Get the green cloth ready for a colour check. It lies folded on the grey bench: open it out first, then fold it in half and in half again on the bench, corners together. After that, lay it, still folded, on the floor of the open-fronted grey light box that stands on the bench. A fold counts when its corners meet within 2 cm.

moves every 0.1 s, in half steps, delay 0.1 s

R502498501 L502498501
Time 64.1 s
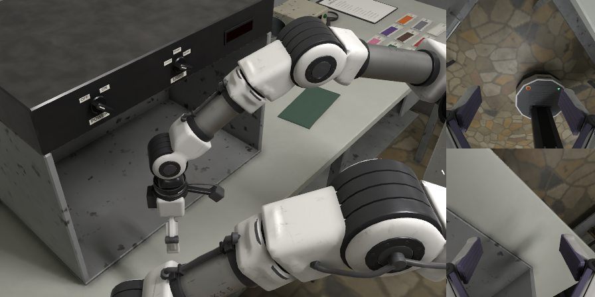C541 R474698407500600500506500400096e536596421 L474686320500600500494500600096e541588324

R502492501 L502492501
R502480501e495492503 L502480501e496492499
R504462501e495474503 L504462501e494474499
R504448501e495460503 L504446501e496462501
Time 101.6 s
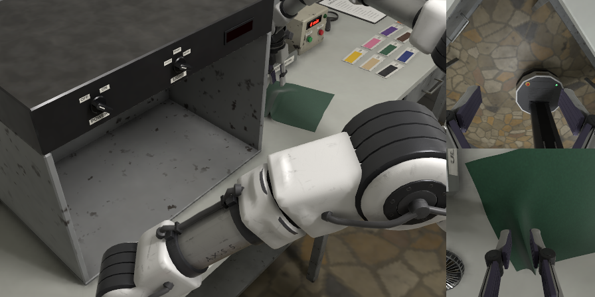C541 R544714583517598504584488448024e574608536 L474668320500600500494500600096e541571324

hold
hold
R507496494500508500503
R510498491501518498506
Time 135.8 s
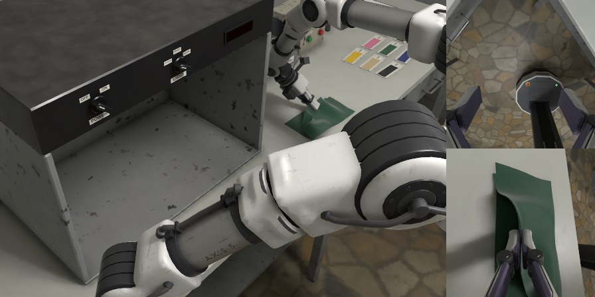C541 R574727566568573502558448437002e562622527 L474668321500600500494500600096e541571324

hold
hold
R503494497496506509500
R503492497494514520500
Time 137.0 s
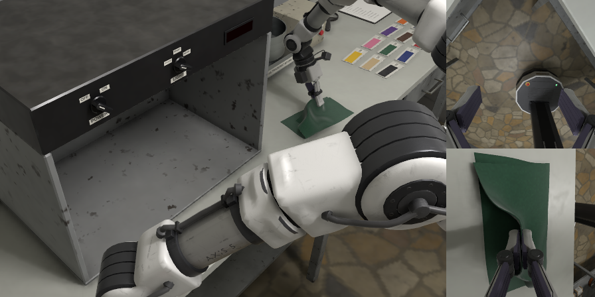C541 R577723565538589476558456431002e587611542 L474668321500600500494500600096e541571324

hold
hold
hold
hold
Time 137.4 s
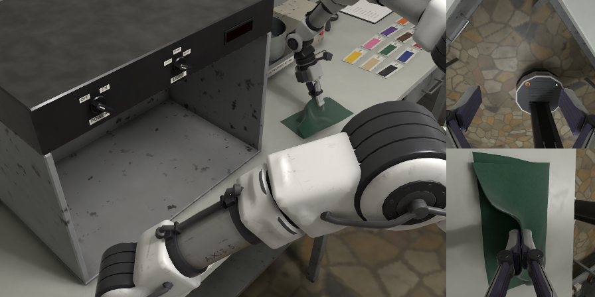C541 R577723564536590474558457431002e589611542 L473668321500600500494500600096e541571324

R505494497
hold
hold
hold
R497502505499502494500
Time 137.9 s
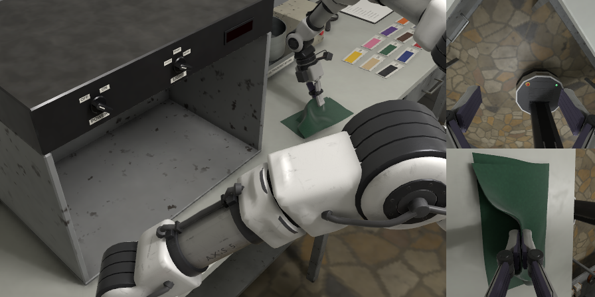C541 R577723564536590474558457431002e590611542 L474668321500600500494500600096e541571324

R487512513499502488500
R480520513498498484500
R479522507498494482500
R488514501499496488500
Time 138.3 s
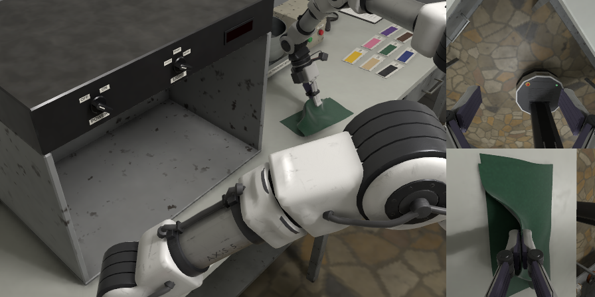C541 R575725567542586473554452432002e576618536 L474668321500600500494500600096e541571324

hold
hold
R505496497
hold
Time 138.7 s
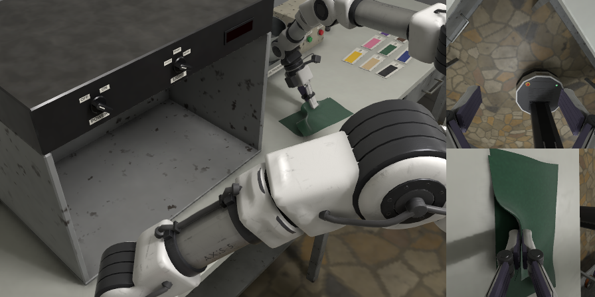C541 R573727567548584473553448433002e571624533 L474668321500600500494500600096e541571324

hold
R500496498500500500510
R502494500500500500520
R502492501
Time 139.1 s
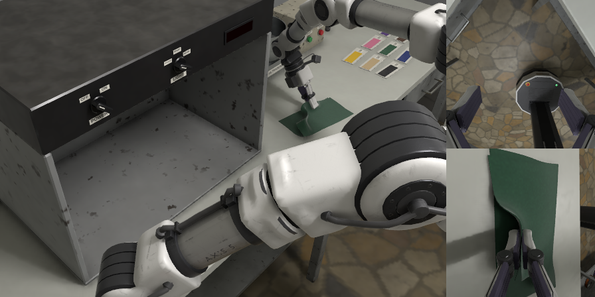C541 R573728567548584473553448433007e571624533 L473668320500600500494500600096e541571324

R500492502
R497492505
R494490508
R491488512505498505500
